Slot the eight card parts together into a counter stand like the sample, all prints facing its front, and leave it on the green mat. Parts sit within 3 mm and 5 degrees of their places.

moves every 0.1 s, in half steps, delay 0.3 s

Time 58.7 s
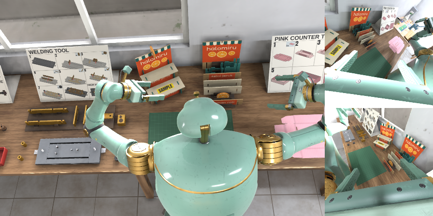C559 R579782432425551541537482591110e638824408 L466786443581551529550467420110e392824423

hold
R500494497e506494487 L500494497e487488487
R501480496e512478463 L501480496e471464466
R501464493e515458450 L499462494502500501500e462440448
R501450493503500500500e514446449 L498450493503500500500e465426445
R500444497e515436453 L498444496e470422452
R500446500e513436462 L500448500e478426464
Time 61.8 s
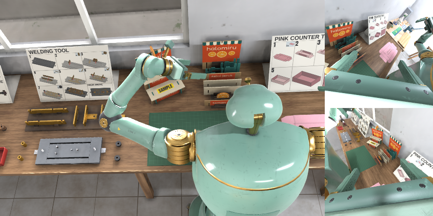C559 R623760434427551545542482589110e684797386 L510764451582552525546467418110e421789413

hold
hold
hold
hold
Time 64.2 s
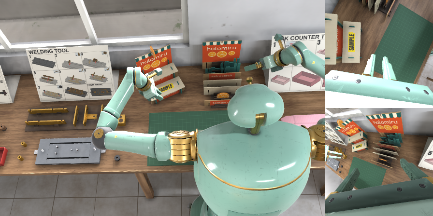C559 R569803479450579536584533544110e654794436 L466832465542590510524500403020e414790393

R454566543497530479500e427476538
R466562547499530479500e434460533
R478554552505528478500e439458527
R487552557508528478500e437460523
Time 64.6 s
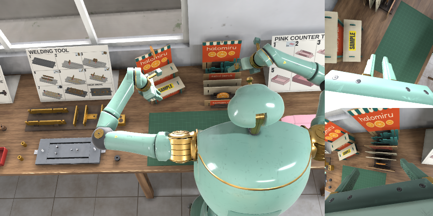C559 R558816486468587538594523527110e641793443 L465832465541591510524500403020e414790393

R492558560508526481500e435466519
R495564563508524484497e437476513
R498558550506514489500e451488509 L501500498
R500546534504506495500e471498504
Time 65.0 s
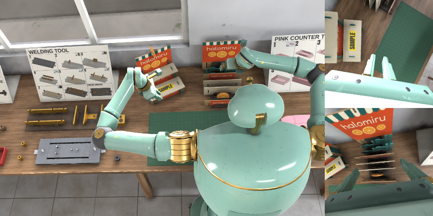C559 R553829498491589545600507507110e628785449 L465832465541591510524500403020e414790393

R502526517e489502501
R501508506
hold
hold
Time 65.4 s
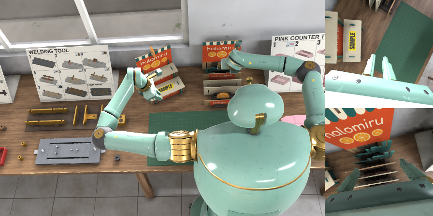C559 R553841507501588548600499498107e617782451 L465832465541591510524500403020e414790393

hold
hold
R501498498 L501498498
hold
R501498498
L501498498
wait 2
R502514507
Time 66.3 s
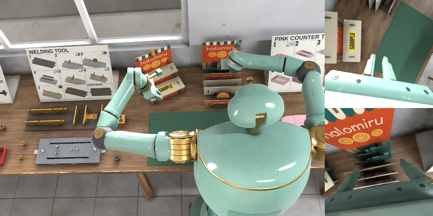C559 R553841508501588548600500498107e617782451 L466832465541591510524500403020e414790393

R504532517
R506552528
R506564534e481534498
R503560531e478524498
R501548527e478522498
